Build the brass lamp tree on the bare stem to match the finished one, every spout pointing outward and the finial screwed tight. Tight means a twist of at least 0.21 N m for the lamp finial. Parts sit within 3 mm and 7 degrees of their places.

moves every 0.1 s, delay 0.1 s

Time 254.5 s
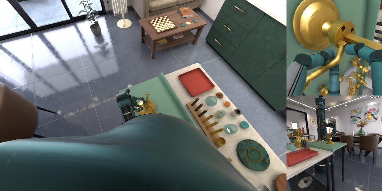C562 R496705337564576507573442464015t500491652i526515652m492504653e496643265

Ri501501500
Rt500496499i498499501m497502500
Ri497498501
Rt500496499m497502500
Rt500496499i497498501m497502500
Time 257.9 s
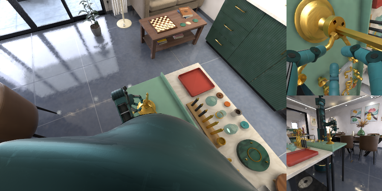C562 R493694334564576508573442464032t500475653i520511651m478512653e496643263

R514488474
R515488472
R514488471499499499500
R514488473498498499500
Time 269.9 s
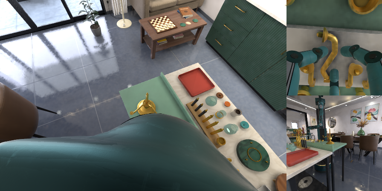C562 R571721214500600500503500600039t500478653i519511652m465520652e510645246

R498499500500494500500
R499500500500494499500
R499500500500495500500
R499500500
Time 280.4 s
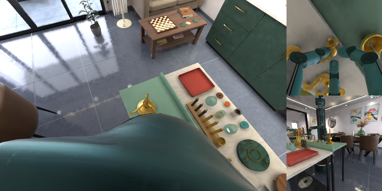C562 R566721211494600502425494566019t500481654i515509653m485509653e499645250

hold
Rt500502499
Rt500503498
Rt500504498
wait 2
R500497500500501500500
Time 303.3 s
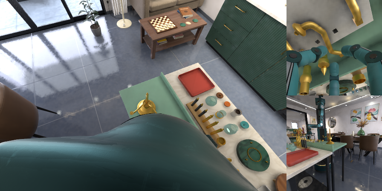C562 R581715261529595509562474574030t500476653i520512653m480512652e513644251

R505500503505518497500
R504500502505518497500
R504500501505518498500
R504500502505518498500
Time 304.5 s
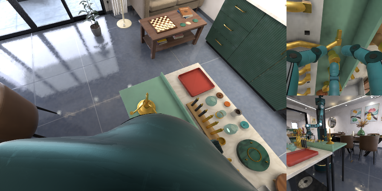C562 R587715263538592499592462502030t500476653i520512653m480512652e517644251

R504501499504518503500
R504501499504518504500
R505500499503518505500
R504501499503518506500
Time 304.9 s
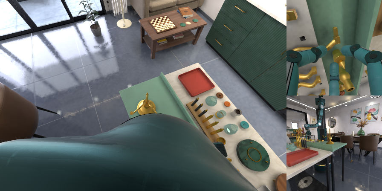C562 R588716263532594494591467475030t500476653i520512653m480512652e522643251

R504501499503518506500
R504501498503518507500
R505500498502517507500
R504501498502517507500
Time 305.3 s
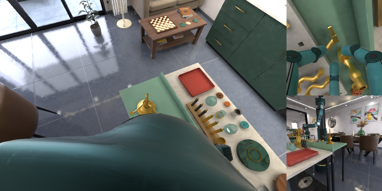C562 R590716262520598490583478448030t500476653i520512653m480512652e530640251

R503502499502516506500
R502502499502514506500
R500502500502511505500
R500502500501509504500
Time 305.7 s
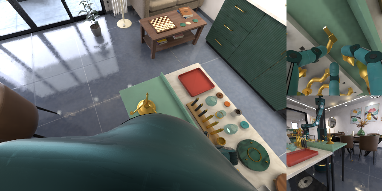C562 R591717262510599490572486433030t500476653i520512653m480512652e534639251

R500505500501506502500
R501508500501503501500
R500506500
hold
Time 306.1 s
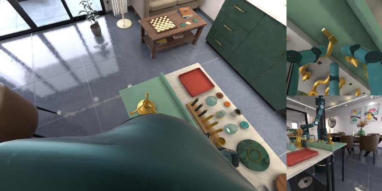C562 R591719262505599491566489426030t500476653i520512653m480512652e537638250

hold
Rt500502500i503502499m501499500
hold
hold
Ri504502500
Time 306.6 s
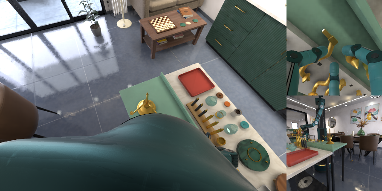C562 R591719262505599491566490426030t500478653i522513652m481511652e537638250

Ri505503500
Ri505503500
Ri505503500
Ri505503501
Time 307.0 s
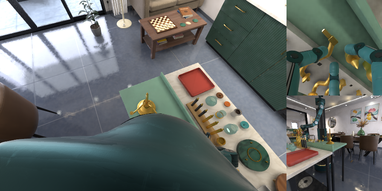C562 R591719262505599491566490426033t500478653i527516652m481511652e537638250

Ri505503501
Ri505503500
Ri505503500
Ri505503500
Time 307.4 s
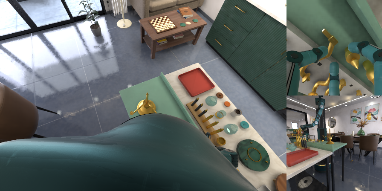C562 R591719262505599491566490426038t500478653i533519653m481511652e537638250

Ri504502500
R500503500499500500500
R500506500
R499509500499500500500
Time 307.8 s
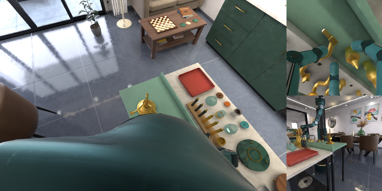C562 R591720262505599490566489426041t500478653i538522653m481511652e537638250

R499510500498500499500
R499510501496500499500
R499510502495500499500
R499508503495500499500
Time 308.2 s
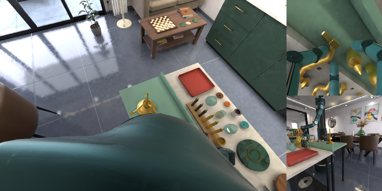C562 R590724262506599486566485426042t500478653i538522653m481511652e539637252

R500507504495500499500
R500505503495500499500
R499504503495500499500
R499502503496500499500
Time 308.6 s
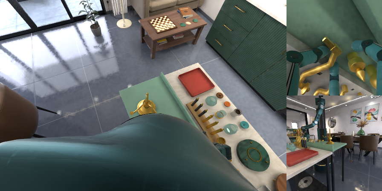C562 R590727263507598480566480428042t500478653i538522653m481511652e540636253

R498502502497500500500
R499501501497500500500
R500501501
hold
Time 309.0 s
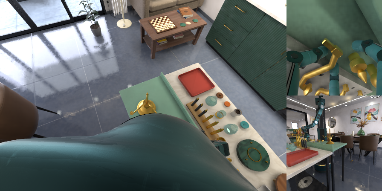C562 R590728263508596475566476429042t500478653i538522653m481511652e540636255

R500500501
hold
hold
hold
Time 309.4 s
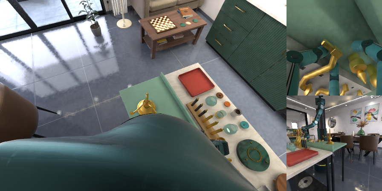C562 R590728264508596474566475429042t500478653i538522653m481511652e540636255

Rt500504501m503498501
hold
Rt500504501
Rt500504501m503498501
Rt500505500m503498500
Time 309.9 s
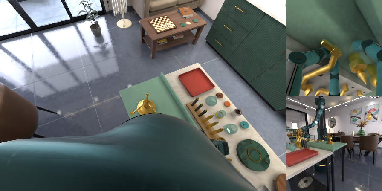C562 R590728264508596474566475429037t500482654i538522653m483510654e540636255

Rt500506499m503498500
Rt500507498m503498500
Rt500506498m503498500
Rt500508497m503498500
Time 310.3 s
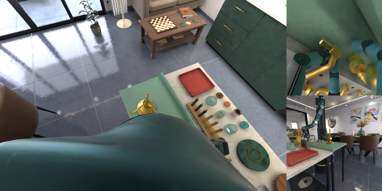C562 R590728264508596474566475429032t500488654i538522653m485508654e540636255

Rt500508497
Rt500507497m504498499
Rt500503499
Rt500498501
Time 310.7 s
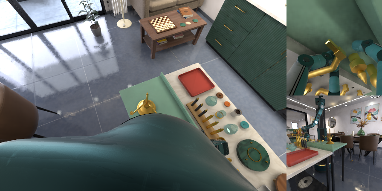C562 R590728264508596474566475429025t500496651i538522653m487507655e540636255

R500499500501500500500t500493503
R500498499502501500500
R500498499503501500500t500496501
R500498499503502500500t500499499m502499499
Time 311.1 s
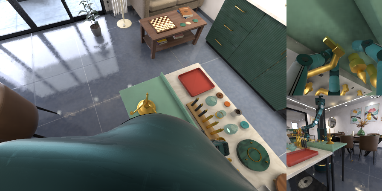C562 R590727264508597475566476428027t500490653i538522653m489506654e539636255

R499498499504502500500t500502498
R499498499504502500500t500504498m503498500
R500497500505502501500t500506498
R501496500506503501500t500506498
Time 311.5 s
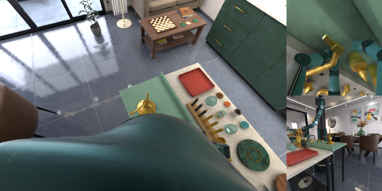C562 R590727263507598480564480426026t500490652i538522653m490506654e538637253

R501496499506503500500t500505499
R500497499506503500500t500502500
R499497499506503500500t500499502
R499497499506503500500t500497502
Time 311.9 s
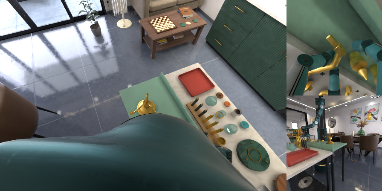C562 R590725263506599488561487422024t500494652i538522653m491505655e538637251

R499497499506503501500t500495502
R500496499507503501500
R500496499507503500500t500500498m502499499
R500497499506503500500t500501498
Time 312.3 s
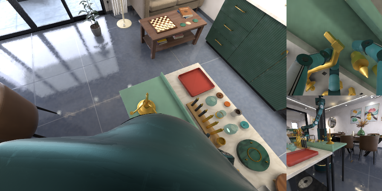C562 R590724263505600497557495418027t500489655i538522653m492505655e537638249

R500497499506502500500t500503497m503499499
R500496499506502500500t500506497
R500496499506503501500t500507497
R500497498506503501500t500507498m502499500
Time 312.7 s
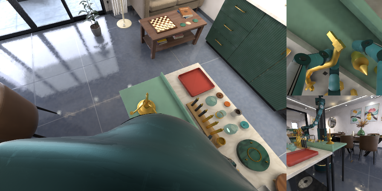C562 R590723263505600506555502416024t500491652i538522653m493504654e536638247

R500497499507503500500
R499497499507503500500t500501500m503498499
R499497499506503501500t500499501
R500497499506503501500
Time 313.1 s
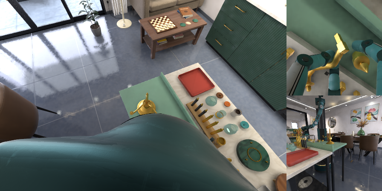C562 R589722263505599515551511414023t500493652i538522653m492504655e536638245

R500497500506503500500t500499500
R500497500506503500500t500500499
R499498500505502500500t500501498
R500498499504502500500t500502498
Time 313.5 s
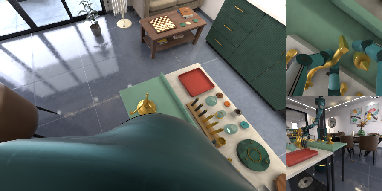C562 R589720263505597523547518414024t500491653i538522653m493504655e536638243

R499498499503501500500t500503498
R500498500503501501500t500504499
R500499500502501501500t500504500
R500499500501501500500
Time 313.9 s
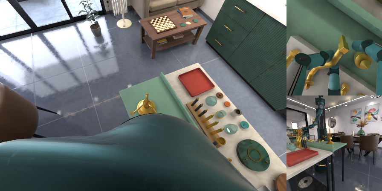C562 R589720263505596528545523414024t500491652i538522653m493504655e537638242

hold
Rt500499500
Rt500499499
hold
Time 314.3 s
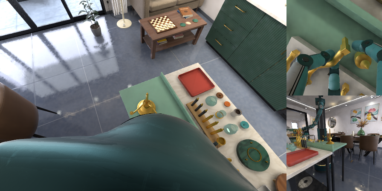C562 R589720263505596529545524414024t500492653i538522653m493504655e537638242

Rt500500498
R500500500500499499500t500501498
R500499500500498497500t500502499
R499499499500497496500t500504500
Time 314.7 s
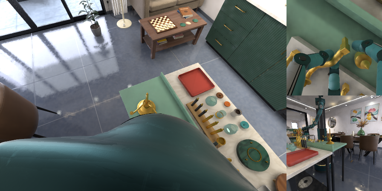C562 R589720263506596529545523414024t500490652i538522653m493504655e537638242

R499499499500497496500
R499500500500497496500
R499500500501496495500t500501500
R499500500501495494500t500499500
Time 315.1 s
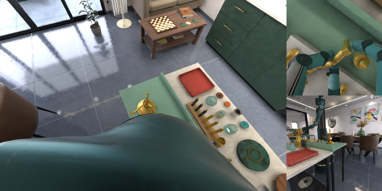C562 R589719263510595529550521416024t500492653i538522653m493504655e534639242

R499500500500495493500t500500499
R499500500500495492500t500501500
R499499500501494492500t500501500
R499499499501494492500
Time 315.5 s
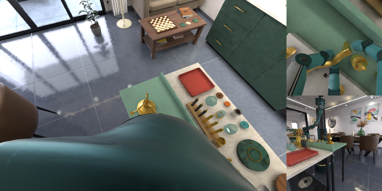C562 R589720263517594531557516420024t500491653i538522653m493504655e531640243

R499500499500494491500
R499500499500494491500
R499499499500494492500t500501499
R499499499501494492500t500502499
